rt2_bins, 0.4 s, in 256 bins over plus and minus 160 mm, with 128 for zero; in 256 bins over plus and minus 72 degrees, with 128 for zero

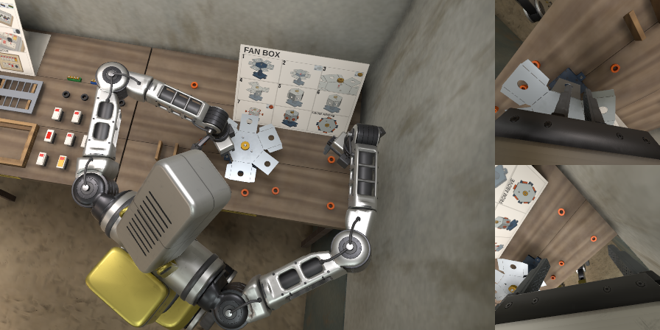R 560 -234 241, 0 0 -100, -9 -100 0, 110. L 405 104 143, 4 -6 -100, 42 91 -4, 23. Base. Camera 54 -213 1353, 28 17 -95, 61 -79 4

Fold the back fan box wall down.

0 128 128 128 128 128 128 0 198 132 133 133 143 189 190 128 129 128
